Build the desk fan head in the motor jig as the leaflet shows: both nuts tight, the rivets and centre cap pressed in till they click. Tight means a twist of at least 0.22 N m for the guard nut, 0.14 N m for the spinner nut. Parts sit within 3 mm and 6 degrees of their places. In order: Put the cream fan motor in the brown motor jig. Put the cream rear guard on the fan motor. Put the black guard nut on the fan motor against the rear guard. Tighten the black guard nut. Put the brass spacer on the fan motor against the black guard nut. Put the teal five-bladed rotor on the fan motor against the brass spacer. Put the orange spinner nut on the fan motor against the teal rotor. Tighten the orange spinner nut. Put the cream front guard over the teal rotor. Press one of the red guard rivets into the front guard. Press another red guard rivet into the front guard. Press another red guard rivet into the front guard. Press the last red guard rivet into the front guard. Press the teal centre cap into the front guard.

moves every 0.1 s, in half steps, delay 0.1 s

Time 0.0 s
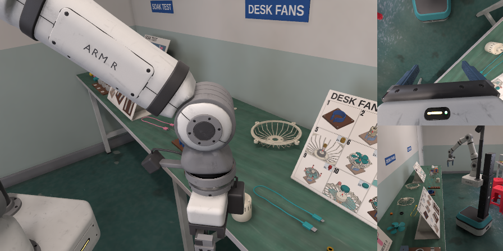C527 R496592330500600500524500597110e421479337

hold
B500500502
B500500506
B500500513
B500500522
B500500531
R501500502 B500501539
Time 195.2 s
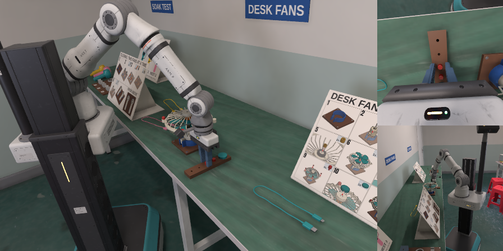C527 R496642456500600500448500585025e440515485

R500498500
hold
hold
R500500500
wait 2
R501472504500504500500
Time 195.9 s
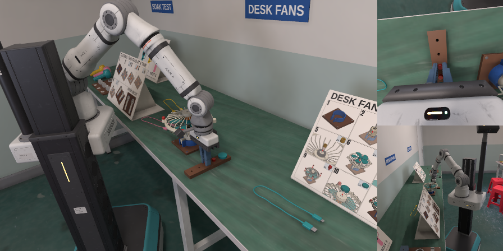C527 R496642456500600500448500585011e440515485

R503446509500508500500
R507432525500516500500
R512438540500524500500
R519442555501532502500
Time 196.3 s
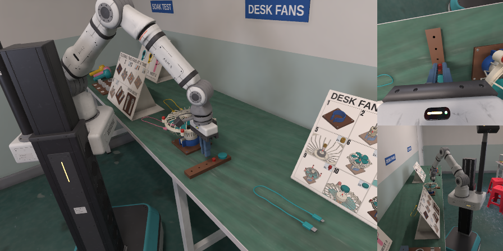C527 R497632459500600500455500589011e437510488

R520446563501538502500
R521448565500540500500
R521448565500538500500
R523450564500538500500
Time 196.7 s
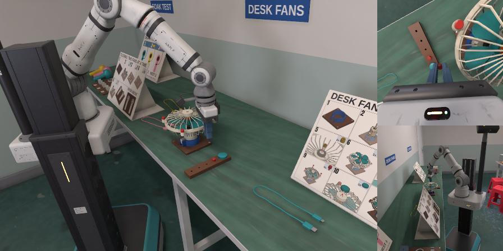C527 R501622472499600499479501598011e435504496

R527454565500538500500
R528456567500538500500
R526456567500536500500
R521464560502534499500
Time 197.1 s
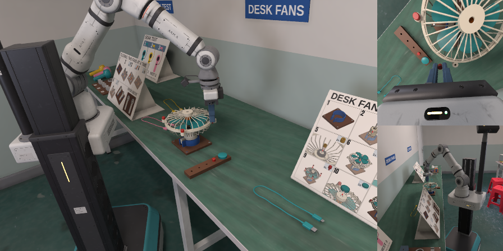C527 R506612485499600499506501600011e433500504

R517478549502528499500
R511504530500518500500
R503522516500510500500
R500522506
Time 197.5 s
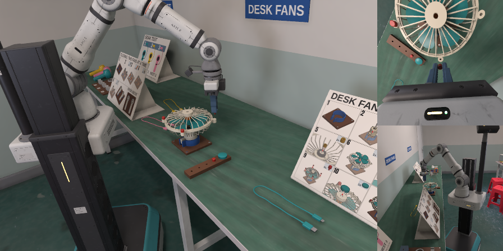C527 R509610494499600499522501597011e433499509

hold
hold
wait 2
R497500499
R493502498
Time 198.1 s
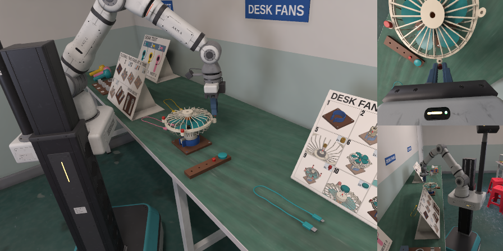C527 R509612494499600500524500597011e434500509

R491506499
R496510499
R500510500
R500508500
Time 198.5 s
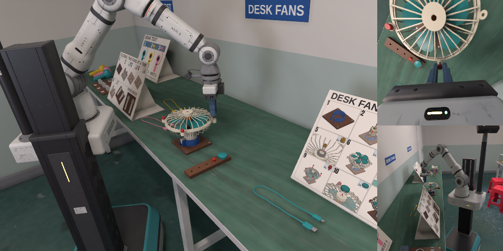C527 R508613494499600500524500597011e434500509

R500506500
R500506500
hold
R500504500
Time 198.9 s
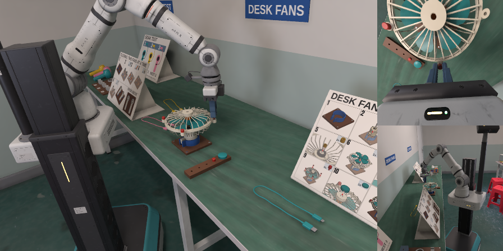C527 R508614494499600500524500597011e435501509

R498506501
R500510500
R500510500
R502510499
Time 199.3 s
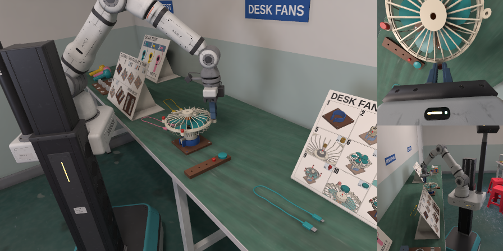C527 R508615494499600500524500597011e435501509

R504510499
R506512500
R506512500
R502514499
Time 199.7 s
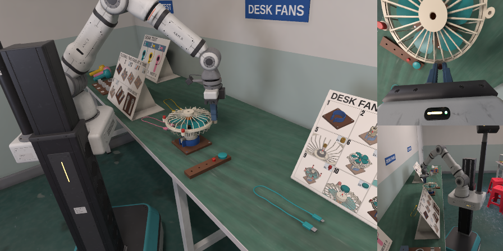C527 R509617494499600500524500597011e436502508

R500516500
R498518501
R498520501
hold
